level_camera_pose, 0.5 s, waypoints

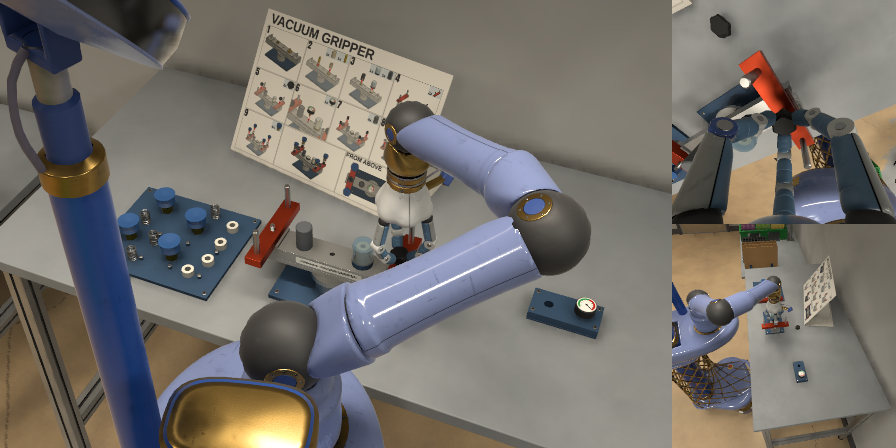R 113 1000 1007, 0 100 1, 13 1 -99, 22, tips 0 -19 146, 17 9 146, -15 9 146. Base. Camera 1145, 1 68 73, 100 -1 0
R528750502500600501513501401022t500500500i500500500m500500500 B500500500

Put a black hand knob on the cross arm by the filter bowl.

R528751502500600501513501401007t500514493i485491492m515491491
